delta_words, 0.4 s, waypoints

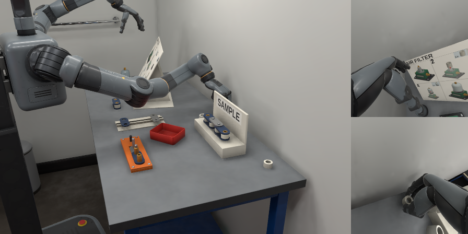R 190 526 1285, 1 100 0, 83 0 -56, 21, tips 17 27 123, 25 64 125, 6 64 124, -13 40 59. L -233 239 1696, 1 100 0, -85 1 -53, 96, tips 17 13 122, 29 -106 123, 6 -107 125, -18 -107 121. Base. Camera 560, -1 40 92, 100 2 0

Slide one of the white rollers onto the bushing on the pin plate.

R left 1 up 93 close 15t502512498i499493498m500496499r500501498 L right 0 tipaway 0 B500500500
